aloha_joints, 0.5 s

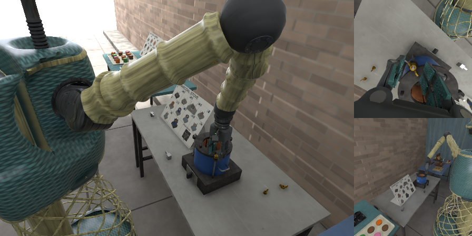R joints 159 49 -11 130 -77 -40 -141, 496 -459 237, 0 0 -100, 3 100 0, 48. Torso joints 705. Base. Camera -189 -813 892, 63 56 -54, 68 -74 3
[2.772, 0.860, -0.195, 2.267, -1.337, -0.695, -2.454, 0.43, 0.705, 0.000, 0.000, 0.000]

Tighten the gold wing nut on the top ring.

[2.784, 0.904, -0.182, 2.267, -1.368, -0.738, -2.813, 0.06, 0.706, 0.000, 0.000, 0.000]
